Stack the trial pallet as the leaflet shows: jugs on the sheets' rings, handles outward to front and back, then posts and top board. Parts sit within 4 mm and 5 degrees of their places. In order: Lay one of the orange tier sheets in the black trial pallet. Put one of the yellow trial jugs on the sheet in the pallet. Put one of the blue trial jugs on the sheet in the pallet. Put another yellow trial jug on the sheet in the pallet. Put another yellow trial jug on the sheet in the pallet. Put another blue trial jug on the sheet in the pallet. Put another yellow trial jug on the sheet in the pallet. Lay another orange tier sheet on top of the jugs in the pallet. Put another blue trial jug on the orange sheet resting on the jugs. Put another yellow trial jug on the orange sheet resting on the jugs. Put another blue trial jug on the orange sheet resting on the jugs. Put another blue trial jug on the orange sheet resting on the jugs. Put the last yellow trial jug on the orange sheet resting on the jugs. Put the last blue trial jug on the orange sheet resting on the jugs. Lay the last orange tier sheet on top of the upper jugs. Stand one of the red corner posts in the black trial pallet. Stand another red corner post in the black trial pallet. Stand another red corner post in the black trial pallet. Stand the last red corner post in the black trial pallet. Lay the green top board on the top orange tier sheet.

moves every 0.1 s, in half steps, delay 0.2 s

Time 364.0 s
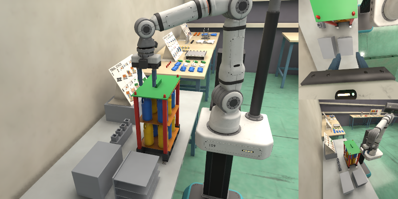C525 R488589468500600500594500467049e579515488

hold
R500500500
hold
hold
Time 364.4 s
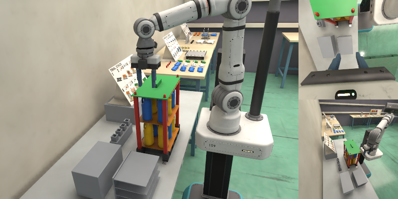C525 R488588467500600500594500467049e578515488

hold
hold
hold
hold
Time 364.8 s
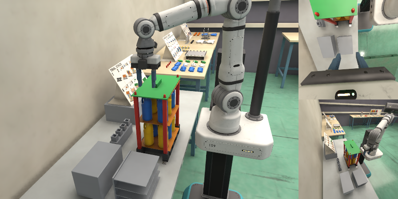C525 R488588467500600500594500467049e578515488

hold
hold
hold
hold
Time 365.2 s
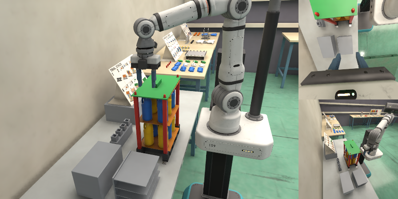C525 R488588467500600500594500467049e578515488

done
